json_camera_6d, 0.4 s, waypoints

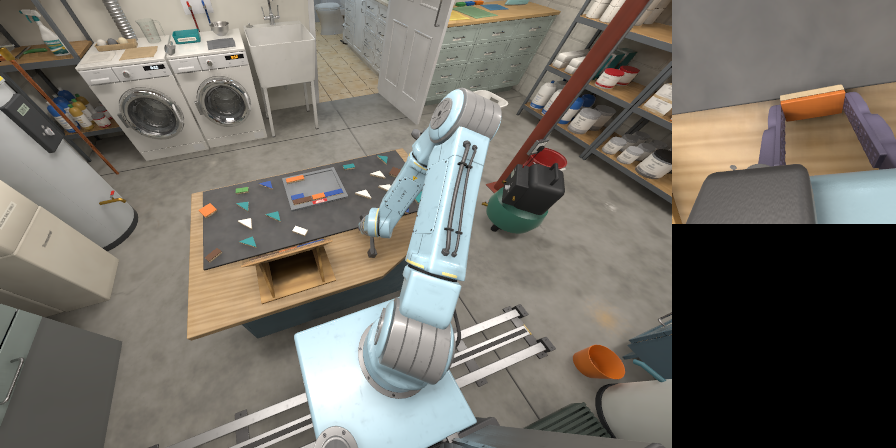R 97 15 893, -17 9 98, 94 -29 19, 51. Base. Camera 744, 0 -60 -80
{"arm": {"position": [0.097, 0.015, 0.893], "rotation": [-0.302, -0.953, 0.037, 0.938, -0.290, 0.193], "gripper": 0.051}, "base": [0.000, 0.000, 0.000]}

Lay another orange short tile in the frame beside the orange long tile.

{"arm": {"position": [0.097, 0.014, 0.891], "rotation": [-0.302, -0.953, 0.037, 0.938, -0.289, 0.193], "gripper": 0.043}, "base": [0.000, 0.000, 0.000]}
